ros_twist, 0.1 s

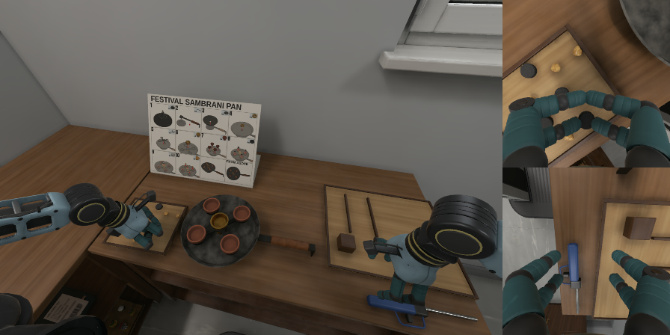R 334 -246 105, 0 0 -100, 100 4 0, 66, tips 19 -41 132, 19 41 131, -19 41 131, -19 -41 131. L 353 356 37, 28 -19 -94, -57 -82 0, 0, tips 19 5 108, 19 -7 108, -19 -14 107, -19 14 107. Base. Head 12 45. Camera 131 17 585, 69 15 -71, 21 -98 0

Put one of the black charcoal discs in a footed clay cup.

right_twist: {linear: {x: 0.000, y: 0.000, z: 0.000}, angular: {x: 0.00, y: 0.00, z: 0.00}}
right_gripper: {position: 0.066}
right_thumb: {thumb_x: 0.000, thumb_y: 0.000, thumb_z: 0.000}
right_index: {index_x: 0.000, index_y: 0.000, index_z: 0.000}
right_middle: {middle_x: 0.000, middle_y: 0.000, middle_z: 0.000}
right_ring: {ring_x: 0.000, ring_y: 0.000, ring_z: 0.000}
left_twist: {linear: {x: 0.002, y: -0.009, z: 0.030}, angular: {x: 0.00, y: 0.00, z: 0.00}}
left_gripper: {position: 0.000}
left_thumb: {thumb_x: 0.000, thumb_y: 0.000, thumb_z: 0.000}
left_index: {index_x: 0.000, index_y: 0.000, index_z: 0.000}
left_middle: {middle_x: 0.000, middle_y: 0.000, middle_z: 0.000}
left_ring: {ring_x: 0.000, ring_y: 0.000, ring_z: 0.000}
cmd_vel: {linear: {x: 0.000, y: 0.000}, angular: {z: 0.00}}
head: {pan: 0.00, tilt: 0.00}
